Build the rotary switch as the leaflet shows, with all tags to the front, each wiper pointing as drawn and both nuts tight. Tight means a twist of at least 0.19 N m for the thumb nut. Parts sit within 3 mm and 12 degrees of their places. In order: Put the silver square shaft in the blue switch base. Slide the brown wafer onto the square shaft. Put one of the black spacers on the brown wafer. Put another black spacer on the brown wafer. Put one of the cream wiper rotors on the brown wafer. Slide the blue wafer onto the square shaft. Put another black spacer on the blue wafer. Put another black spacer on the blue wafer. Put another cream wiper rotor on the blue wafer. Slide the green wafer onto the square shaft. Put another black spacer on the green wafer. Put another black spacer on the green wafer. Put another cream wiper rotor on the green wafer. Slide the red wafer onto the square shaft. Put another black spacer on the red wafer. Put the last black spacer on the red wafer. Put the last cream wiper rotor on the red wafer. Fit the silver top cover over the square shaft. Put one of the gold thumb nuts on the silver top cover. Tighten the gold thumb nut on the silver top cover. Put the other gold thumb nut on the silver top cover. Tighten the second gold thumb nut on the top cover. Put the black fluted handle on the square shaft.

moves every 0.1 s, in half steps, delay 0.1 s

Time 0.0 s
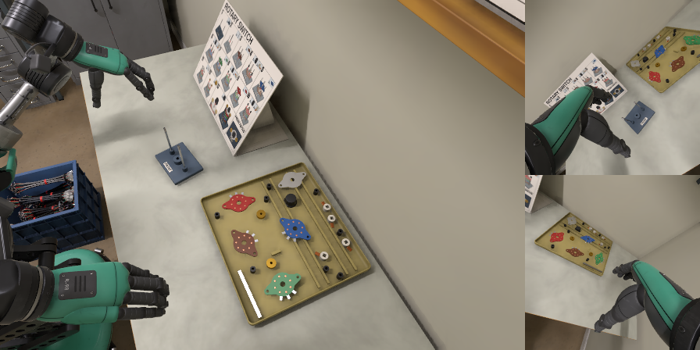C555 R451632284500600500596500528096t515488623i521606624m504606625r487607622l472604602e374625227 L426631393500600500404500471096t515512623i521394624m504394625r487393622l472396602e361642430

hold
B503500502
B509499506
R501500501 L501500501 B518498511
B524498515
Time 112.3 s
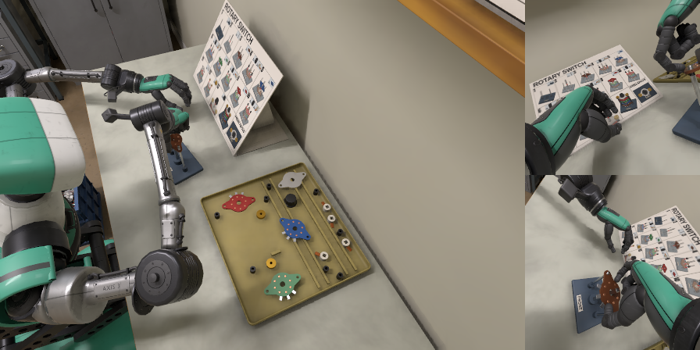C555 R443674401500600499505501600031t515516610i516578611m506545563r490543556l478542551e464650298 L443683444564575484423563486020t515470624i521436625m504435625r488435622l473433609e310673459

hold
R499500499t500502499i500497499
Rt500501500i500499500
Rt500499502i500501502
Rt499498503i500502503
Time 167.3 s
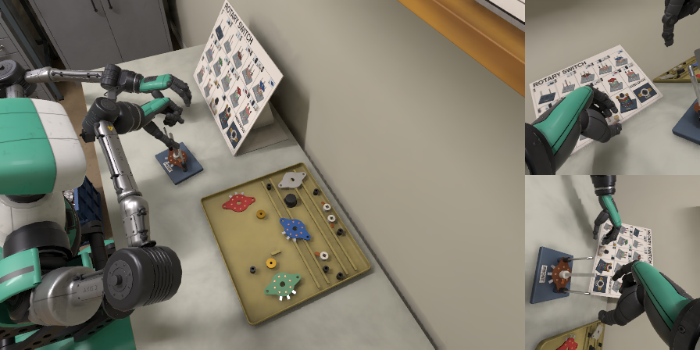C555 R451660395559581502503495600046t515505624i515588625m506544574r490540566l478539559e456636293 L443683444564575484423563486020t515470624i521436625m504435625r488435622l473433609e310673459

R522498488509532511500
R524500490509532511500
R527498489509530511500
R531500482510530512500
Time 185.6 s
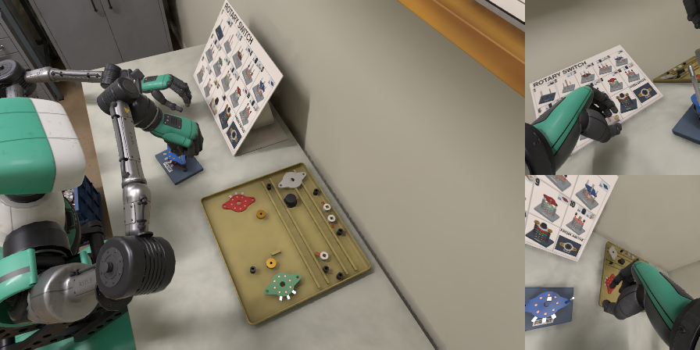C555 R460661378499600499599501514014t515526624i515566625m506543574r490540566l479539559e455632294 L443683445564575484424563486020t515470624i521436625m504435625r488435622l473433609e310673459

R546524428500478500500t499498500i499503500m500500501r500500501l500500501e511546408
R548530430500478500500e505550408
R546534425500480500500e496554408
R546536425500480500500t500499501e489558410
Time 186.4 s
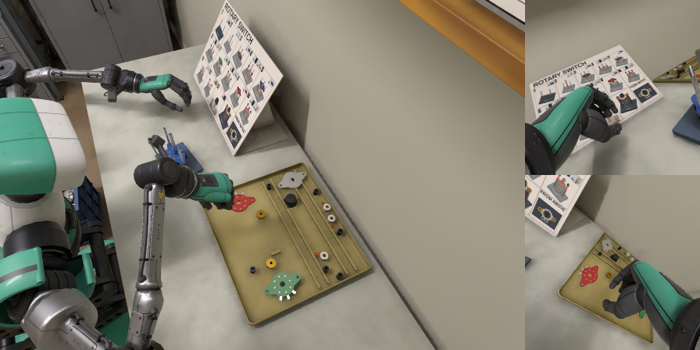C555 R480674348499600499590501543014t515526625i515566625m506543574r490540566l478539560e453653257 L443683444564575484424563486020t515470624i521436625m504435625r488435622l473433609e310673459

R548534430500484497500
R548536432499488499500
R549536434500490500500
R547536434500490500500
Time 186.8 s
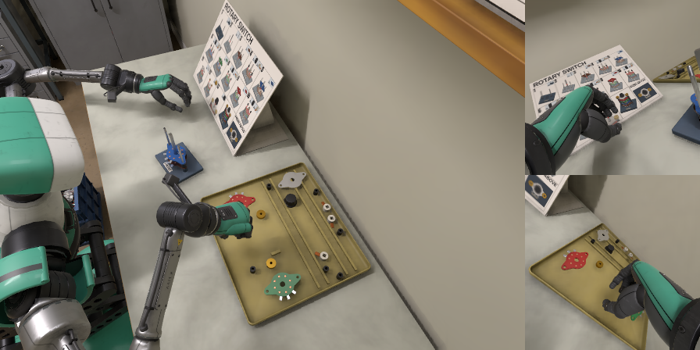C555 R490681334500600499584500554013t515527625i515566625m506543574r490540566l478539560e446663244 L443683444564575484423563486020t515470624i521436625m504435625r488435622l473433609e310673459

R541534440500492500500
R533528451500494500500
R523520464
R515512476500498500500
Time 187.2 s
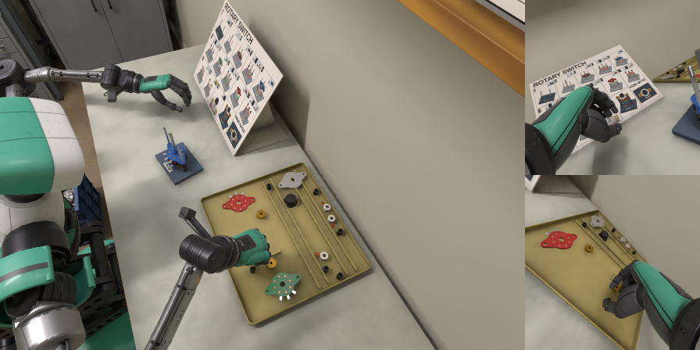C555 R499689321500600499581500559013t515527625i515566625m506543574r490540566l478539560e439669237 L443683444564575484423563486020t515470624i521436625m504435625r488435622l473433609e310673459

R510514487
R504520496
R500522500
R499520501
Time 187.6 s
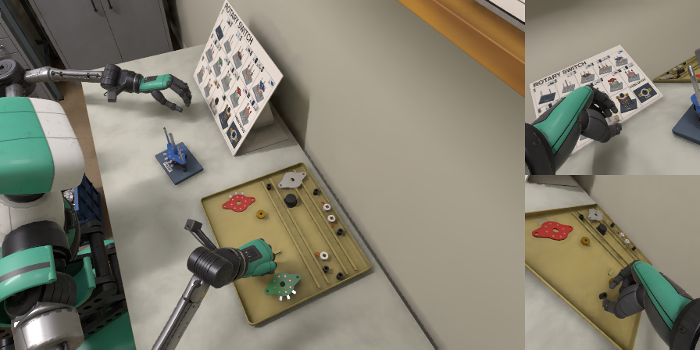C555 R501692318500600499580500560013t515527625i515566625m506543574r490540566l478539560e438670236 L443683444564575484424563486020t515470624i521436625m504435625r488435622l473433609e310673459

R500516503
R500514503
R499510501
R499508499
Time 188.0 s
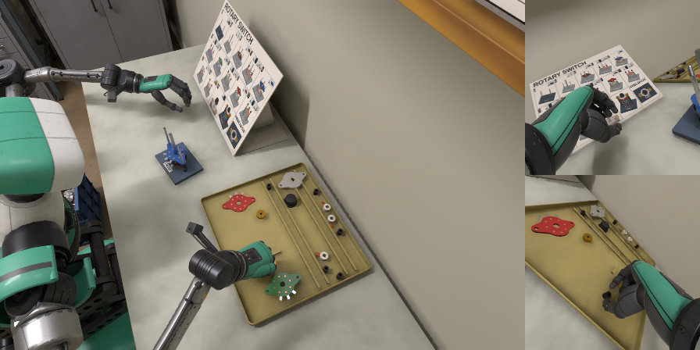C555 R501696319500600499580500560013t515527625i515566625m506543574r490540566l478539560e437671236 L443683444564575484423563486020t515470624i521436625m504435625r488435622l473433609e310673459

hold
R500504500
hold
hold
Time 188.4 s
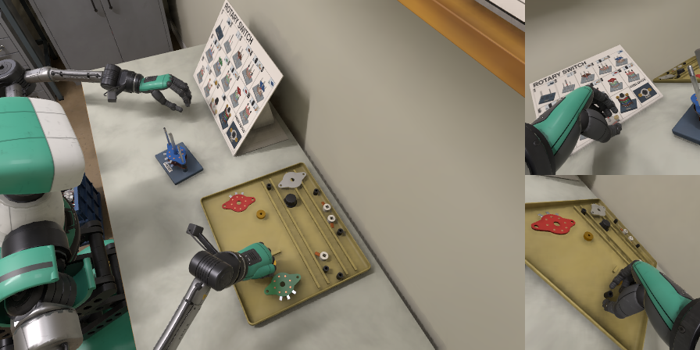C555 R501697319500600500580500560013t515527625i515566625m506543574r490540566l478539560e437671236 L443683444564575484423563486020t515470624i521436625m504435625r488435622l473433609e310673459

hold
R499498499t500504500i500499501
R497498497t500506500i500497501
Rt500506499i500496500
Rt500506500i501493500
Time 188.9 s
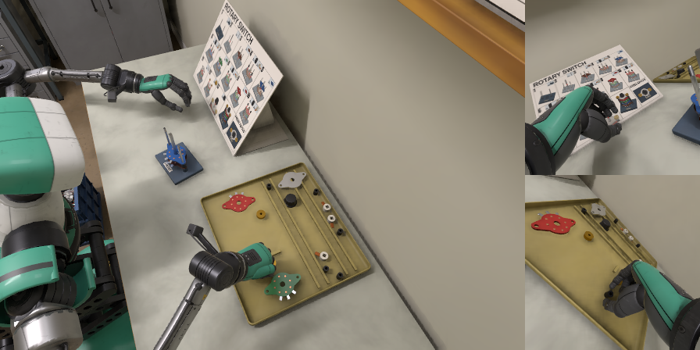C555 R501697318500600499580500560009t515531625i515565626m506543574r490540566l478539560e436671235 L443683444564575484423563486020t515470624i521436625m504435625r488435622l473433609e310673459

Rt500505500i501493500
hold
Rt500501499i500497499
Rt501506498i501493498m500500499r500500499l501500499
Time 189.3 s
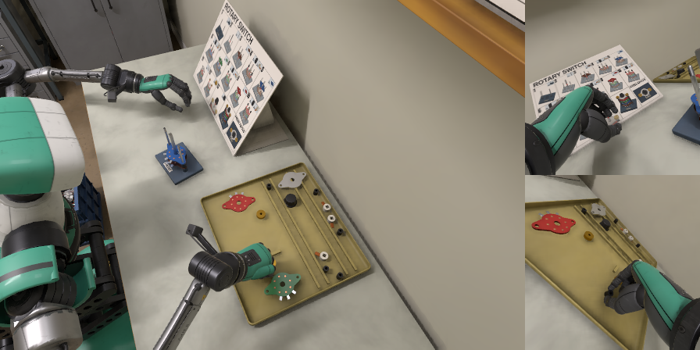C555 R501697318500600500580500560003t515534625i516560626m506543574r490540566l478539560e436671235 L443683444564575484423563486020t515470624i521436625m504435625r488435622l473433609e310673459

R500498500t501510496i502490496m500500497r500500497l501500497
R499486499t501513496i502489496
R497472500t501512496m500500497r500500497
R496454502501498499500i501489496m500500497r500500497l501500497
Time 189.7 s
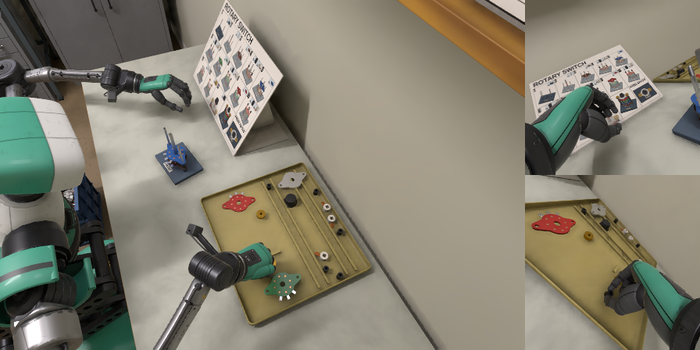C555 R501696318500600499580500559001t515535624i516558625m506543572r490540564l479539557e437671236 L443683444564575484423563486020t515470624i521436625m504435625r488435622l473433609e310673459

R494442506500494500500m500500497
R484434523500490500500m500500497r500500497
R469434545500488500500t502508498i501492498m500500497r500501497l500500498
R456440563500486500500t502505499i501495499m500500497l500501498e530468529 Le501500499
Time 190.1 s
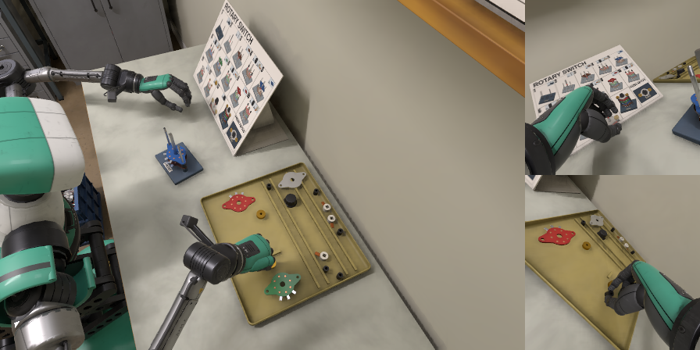C555 R499685320500600500578500563001t515535624i516558625m506544569r490540561l479539555e439669238 L443683444564575484424563486020t515470624i521436625m504435625r488435622l473433609e310673459

R448450572500486500500l500501499e531464535
R447458573500486500500r500501499l500501500e529466536
R449468570500484500500r500501500e528468538
R451468569500484500500e528470540
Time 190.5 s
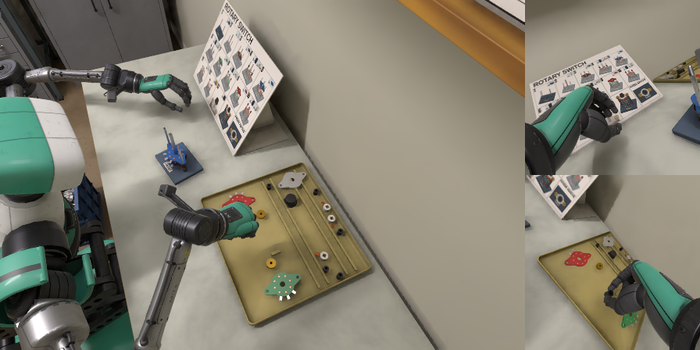C555 R489675334501600500571500570002t516534624i516559626m506544566r490541559l479540553e446662245 L443683444564575484424563486020t515470624i521436625m504435625r488435622l473433609e310673459

R449466570500484500500e528468543 Le499492499
R448470569501484501500e527468545
R449470570501484501500e524466548 Le500496500
R449472570500484500500e522466552
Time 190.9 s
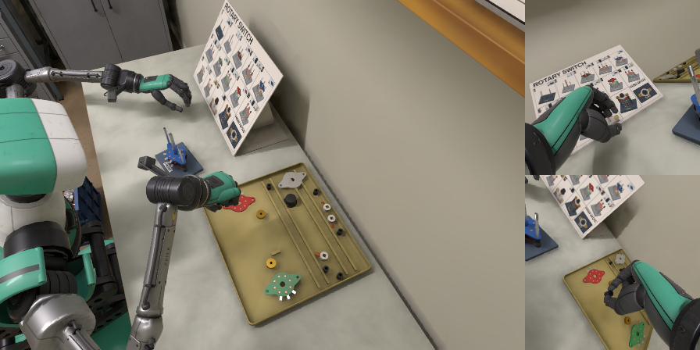C555 R477667351501600500562500579002t516534624i516559626m506544566r490542559l479540553e452653256 L443683444564575484424563486020t515470624i521436625m504435625r488435622l473433609e310672459

R451476575500484500500e523468557
R449474576501484501500e518466559
R447482576501484501500e516470562
R447488576500482500500e514474563
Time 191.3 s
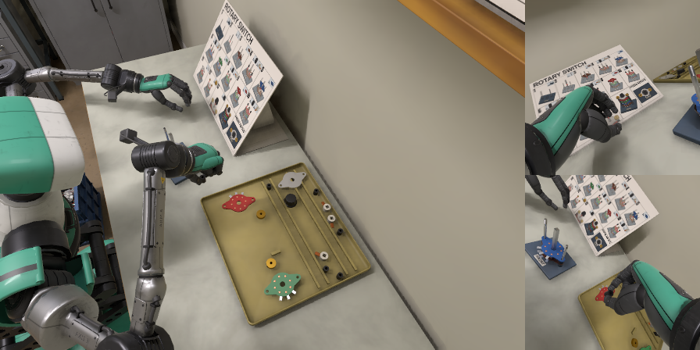C555 R468663364500600499553500585002t516534624i516559626m506544566r490542559l479540553e456648265 L443683445564575484424563486020t515470624i521436625m504435625r488435622l473433609e310673459

R448492578501484499500e510474565
R449496576501484499500e507476565
R449504576501484501500t500506498m500500501e507482568
R449500576501486501500t500507498i501493498e504482568
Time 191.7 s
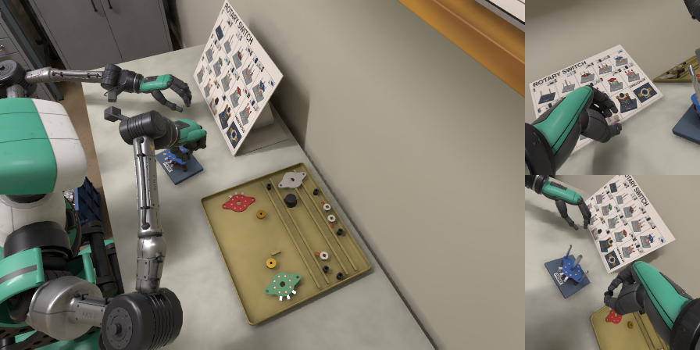C555 R458661380501600499543500590002t516534624i516559626m506544566r490542559l479540553e458642279 L443683444564575484423563486020t515470624i521436625m504435625r488435622l473433609e310674459

R445498575501486501500t500508498i501492497m500501500e500480569
R444498573501486499500t501509498i501491497m500501498r500501498l500501499e496482571
R447498573501486499500t501510497i501490496e492484570
R455500565500488500500t502512496i501490496m500500497l500501498
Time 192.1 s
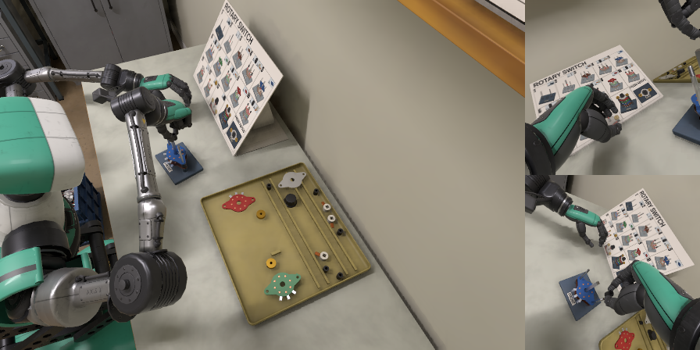C555 R446661396500600499533501594002t515535624i516558625m507545566r490542559l479541553e458638294 L443683444565575484424563486020t515470624i521436625m504435625r488435622l473433609e310673459

R464498552501490501500i502489496m500500498r500501498
R474502533503494500500t502510497i501491497
R483508520t502506498i501494498
R492514512t502505499i501495499m500500501r500499501l500500501
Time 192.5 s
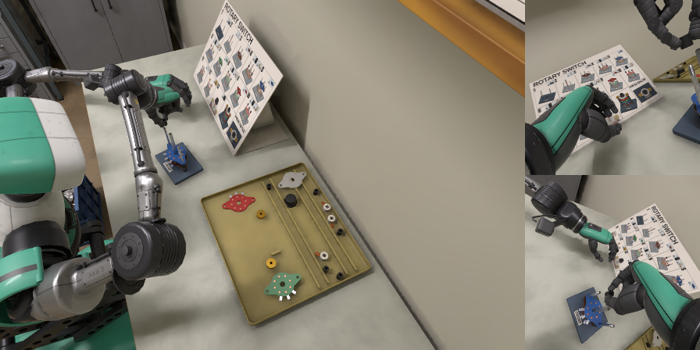C555 R439661407500600499526500596001t515535624i516558625m507545563r490543556l478542551e456636306 L443683445564575484423563486020t515470624i521436625m504435625r488435622l473433609e310673459

R497516503m500500502r500499502l500499502
R500514500t501505499m500499503r500499503
R500510500
R497508500
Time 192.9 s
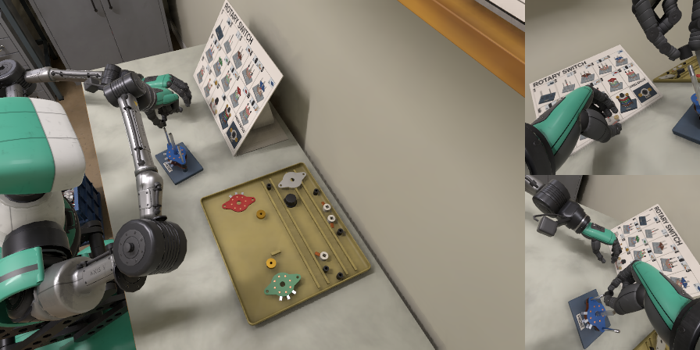C555 R438664409501600500526500596002t516535624i516559626m507544565r490542558l478541553e457637307 L443683444564575484423563486020t515470624i521436625m504435625r488435622l473433609e310673459

R496508499
R499504499
hold
R500500500
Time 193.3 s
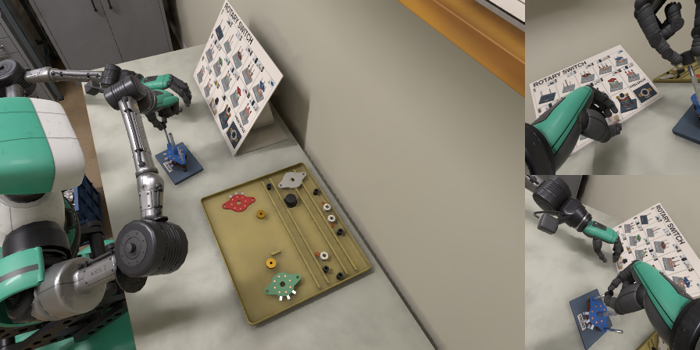C555 R437666409501600500526500596002t515535624i516559626m507544566r490542559l478541553e457638306 L443683444564575484423563486020t515470624i521436625m504435625r488435622l473433609e310673459

R500500500
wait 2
R500500500
R500500500502500504500
hold
R500502500
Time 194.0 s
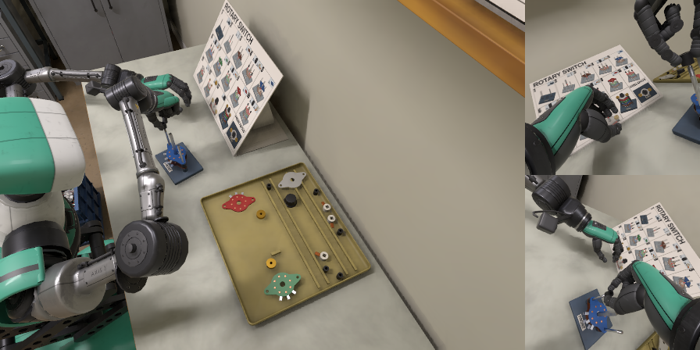C555 R437666409499600501526500596002t515535624i516559626m507544566r490542559l478541553e458639306 L443683444564575484424563486020t515470624i521436625m504435625r488435622l473433609e310673459

hold
R499504499
hold
R499504499
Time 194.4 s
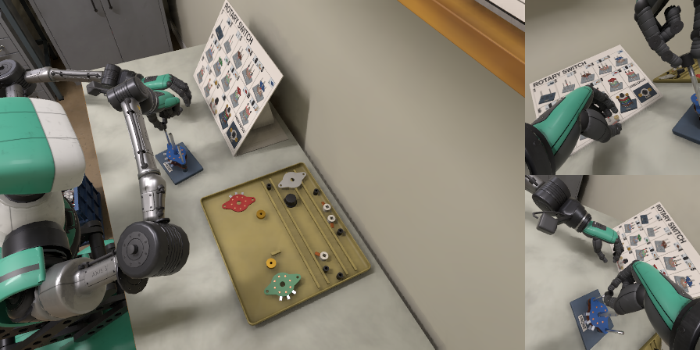C555 R437667409499600501526500596002t515535624i516559626m507544566r490542559l478541553e458639306 L443683444564575484423563486020t515470624i521436625m504435625r488435622l473433609e310673459

R497504500
R499504501
R500506500e498496496
R500508500
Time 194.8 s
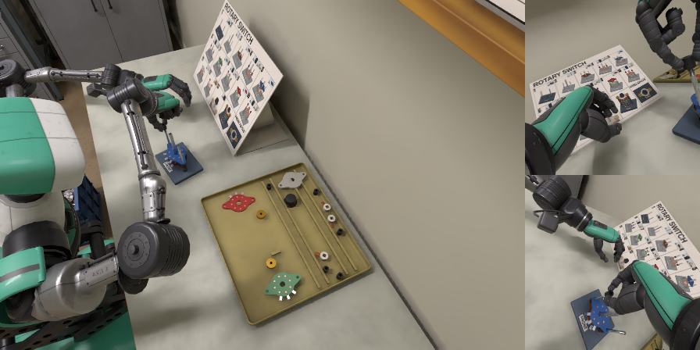C555 R437668409499600501526500596002t515535624i516559626m507544566r490542559l478541553e458639306 L443683444564575484423563486020t515470624i521436625m504435625r488435622l473433609e310673459

R499508499
R499510499
R500508500
hold
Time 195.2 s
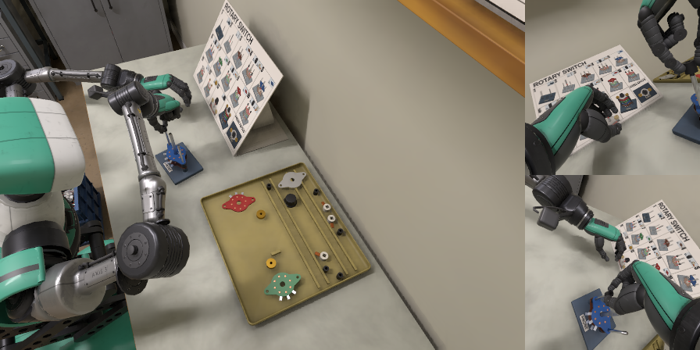C555 R437670409499600501526500596002t515535624i516559626m507544566r490542559l478541553e458639306 L443683444564575484423563486020t515470624i521436625m504435625r488435622l473433609e310673459

hold
hold
Rt500503499i500497499
Rt500499500i500499500
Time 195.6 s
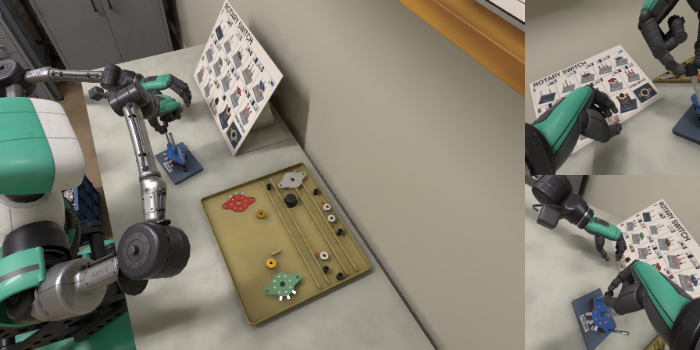C555 R437670409499600501526500596002t515534624i516559626m507544566r490542559l478541553e458639306 L443683444564575484423563486020t515470624i521436625m504435625r488435622l473433609e310673459

Ri500501500
Rt500498500i500502500
Rt500498500i500503500
Rt500497500
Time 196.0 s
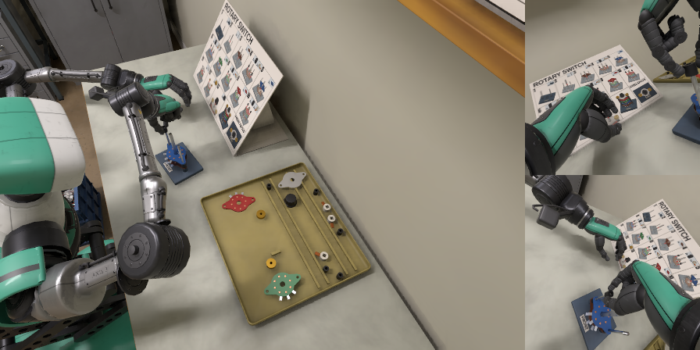C555 R437670409499600501526500596005t515532625i516560626m507544566r490542559l478541553e458639306 L443683444564575484423563486020t515470624i521436625m504435625r488435622l473433609e310673459

Rt500496500i499504500m500500502r500500502l500500502
Rt500497500m500501504r500498503
Rr500498504
Rm500501503r500498503l500500502
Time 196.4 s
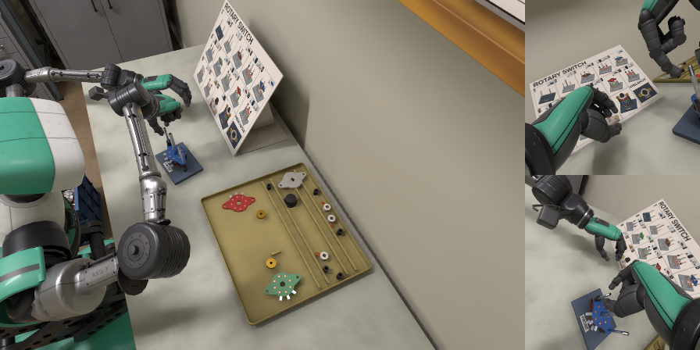C555 R437670409499600501526500596011t515529625i515564626m507544569r490541561l478541555e458639306 L443683444564575484423563486020t515470624i521436625m504435625r488435622l473433609e310673459

R500490500r500500502
R500474500m499500502r500500502
R506462497r500501503l501499503
R513456493501498499500m500500502
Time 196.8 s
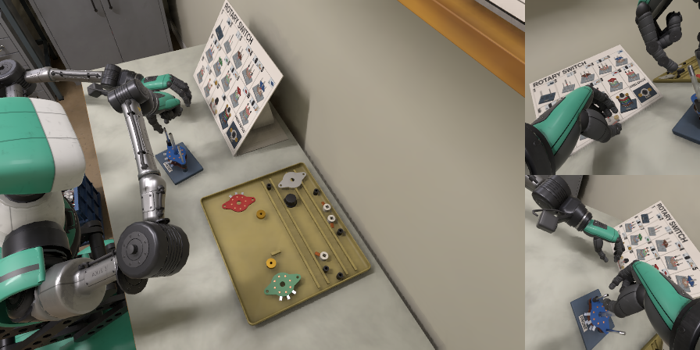C555 R437667409499600501526500596012t515528625i515565626m506545571r490540564l478540557e458639306 L443683444564575484423563486020t515470624i521436625m504435625r488435622l473433609e310673459

R528462480501494496500
R547478462500488492500m500500501
R562492446500482489500m500499501e514520444
R569498439501478487500e515524435
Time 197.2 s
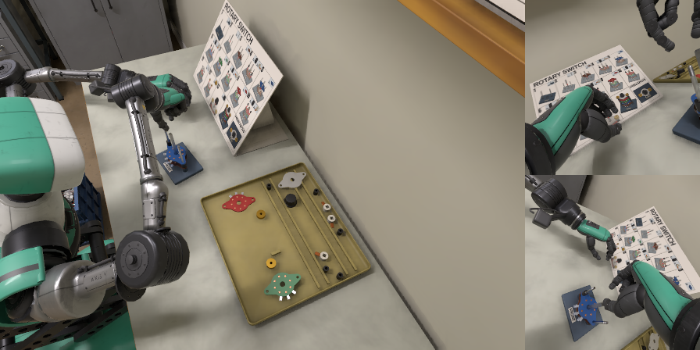C555 R445661404503600501520498598012t515528625i515565626m506545573r490541566l479539559e458639302 L443683445564575484424563486020t515470624i521436625m504435625r488435622l473433609e310673459

R568500438500478486500m500499501
R565494438500478486500
R566500439500480489500
R569502439501484490500
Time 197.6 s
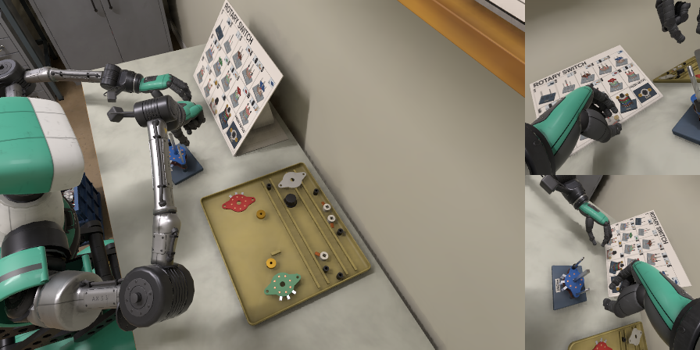C555 R459660391512599503504496600011t515528625i515565626m506544574r490541566l479539559e461645289 L443683444564575484424563486020t515470624i521436625m504435625r488435622l473433609e310673459

R569508442500488492500e500526448
R567510442500488492500e499526452
R567512445500488492500e498526456
R569516445500488492500e498528459
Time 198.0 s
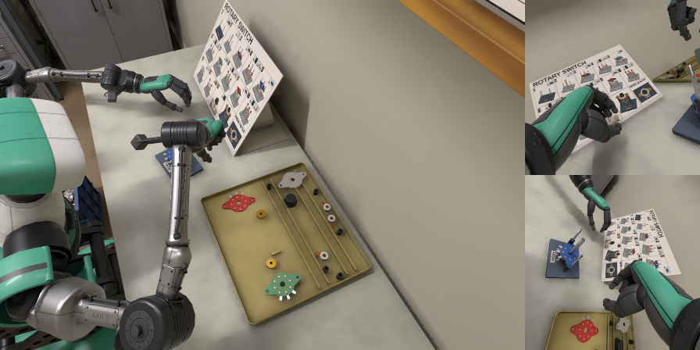C555 R474662379518598505494496600011t515528625i515565626m506543574r490541566l479539559e462651278 L443683444564575484423563486020t515470624i521436625m504435625r488435622l473433609e310673459

R569522442498488493500e496528460
R568522440500488492500e495526462
R565522440500488492500e492526465
R568520440500488492500e494524469
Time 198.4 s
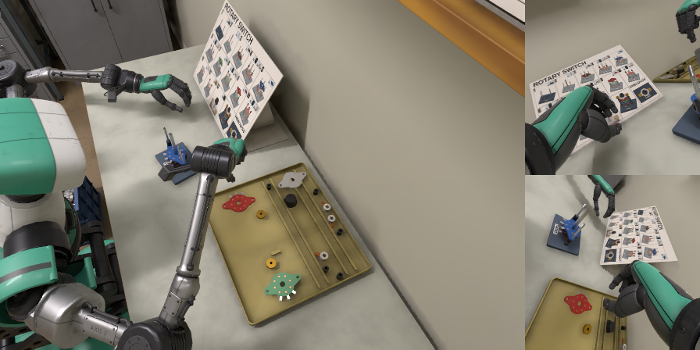C555 R488666367523597507485496599011t515528625i515565626m506543574r490541566l479539559e461657270 L443683444564575484423563486020t515470624i521436625m504435625r488435622l473433609e310673459

R565520440501488493500e492520473
R565528440500488494500e494524475
R564524442500488492500e491516478
R562530441500490492500
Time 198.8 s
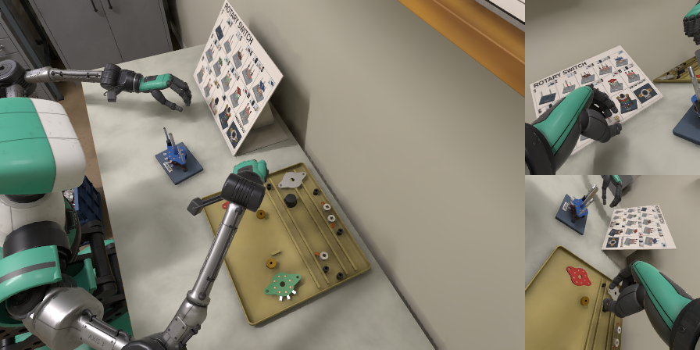C555 R502671355527596510476497597011t515528625i515565626m506543574r490541566l479539559e459661264 L443683444564575484424563486020t515470624i521436625m504435625r488435622l473433609e310673459

R561518442500488492500
R564524442498488493500
R565520446500490492500
R567522448500492494500
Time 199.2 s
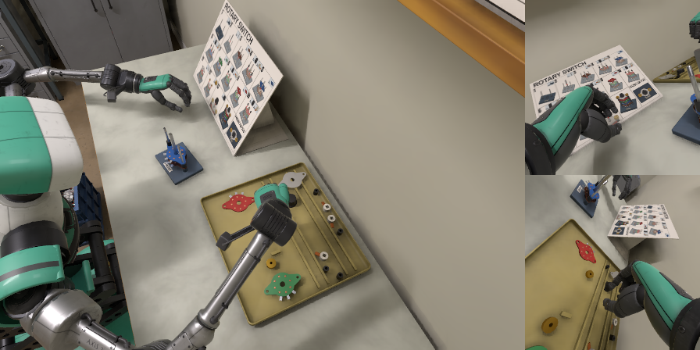C555 R516676343532594513468498595011t515528625i515565626m506543574r490541566l479539559e459665261 L443683444564575484424563486020t515470624i521436625m504435625r488435622l473433609e310672459

R567522448500494494500
R565524449500494494500
R565528449498494496500e509500517
R565532446500496497500e512496522
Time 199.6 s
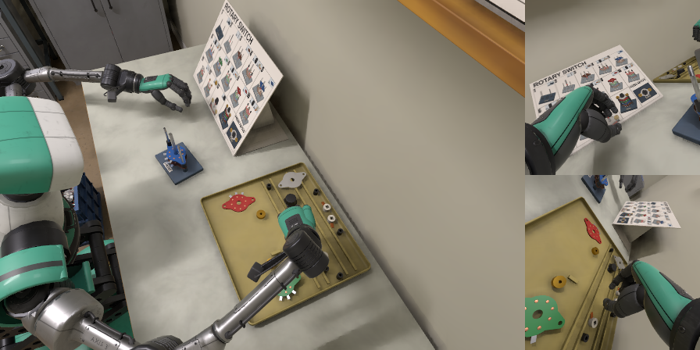C555 R529681332534593515463499593011t515528625i515565626m506543574r490541566l479539559e460667263 L443683444564575484424563486020t515470624i521436625m504435625r488435622l473433609e310672459

R561530450500496497500
R551518455501496496500
R540520461
R532514472499498499500
